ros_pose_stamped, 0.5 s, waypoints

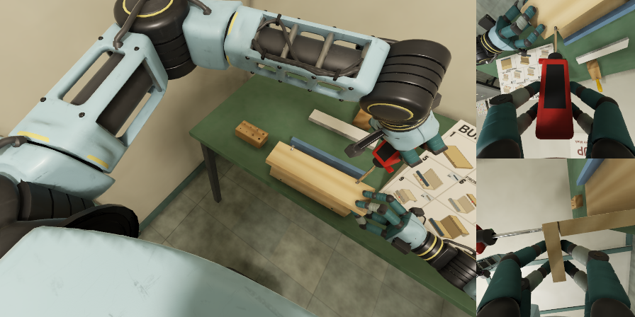R 435 -158 172, 29 96 -3, -15 2 -99, 11, tips 18 -15 130, 19 12 131, -19 17 130, -19 -9 131. L 483 -138 361, 49 -43 -76, 67 74 1, 34, tips 19 24 131, 19 -26 131, -19 -27 130, -19 24 131. Base. Head 27 56. Camera 115 31 678, 49 25 -83, 45 -89 0
right_pose: {position: {x: 0.4349, y: -0.1577, z: 0.1720}, orientation: {x: -0.699, y: 0.157, z: -0.050, w: 0.696}}
right_gripper: {position: 0.0108}
right_thumb: {thumb_x: 0.0182, thumb_y: -0.0152, thumb_z: 0.1299}
right_index: {index_x: 0.0186, index_y: 0.0118, index_z: 0.1306}
right_middle: {middle_x: -0.0186, middle_y: 0.0174, middle_z: 0.1305}
right_ring: {ring_x: -0.0186, ring_y: -0.0094, ring_z: 0.1308}
left_pose: {position: {x: 0.4829, y: -0.1379, z: 0.3606}, orientation: {x: 0.339, y: 0.874, z: -0.121, w: 0.328}}
left_gripper: {position: 0.0343}
left_thumb: {thumb_x: 0.0186, thumb_y: 0.0242, thumb_z: 0.1308}
left_index: {index_x: 0.0186, index_y: -0.0263, index_z: 0.1306}
left_middle: {middle_x: -0.0186, middle_y: -0.0265, middle_z: 0.1298}
left_ring: {ring_x: -0.0186, ring_y: 0.0239, ring_z: 0.1306}
base: {forward: 0.0000, left: 0.0000, turn_left: 0.000}
head: {pan: 0.465, tilt: 0.984}

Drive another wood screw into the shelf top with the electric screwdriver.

right_pose: {position: {x: 0.4359, y: -0.1582, z: 0.1719}, orientation: {x: -0.699, y: 0.156, z: -0.049, w: 0.696}}
right_gripper: {position: 0.0000}
right_thumb: {thumb_x: 0.0184, thumb_y: 0.0151, thumb_z: 0.1131}
right_index: {index_x: 0.0186, index_y: -0.0350, index_z: 0.0827}
right_middle: {middle_x: -0.0186, middle_y: -0.0304, middle_z: 0.0891}
right_ring: {ring_x: -0.0186, ring_y: 0.0358, ring_z: 0.0864}
left_pose: {position: {x: 0.4837, y: -0.1386, z: 0.3545}, orientation: {x: 0.342, y: 0.872, z: -0.124, w: 0.326}}
left_gripper: {position: 0.0206}
left_thumb: {thumb_x: 0.0187, thumb_y: -0.0113, thumb_z: 0.1140}
left_index: {index_x: 0.0176, index_y: 0.0259, index_z: 0.0945}
left_middle: {middle_x: -0.0196, middle_y: 0.0244, middle_z: 0.0898}
left_ring: {ring_x: -0.0196, ring_y: -0.0271, ring_z: 0.0896}
base: {forward: 0.0001, left: -0.0002, turn_left: 0.000}
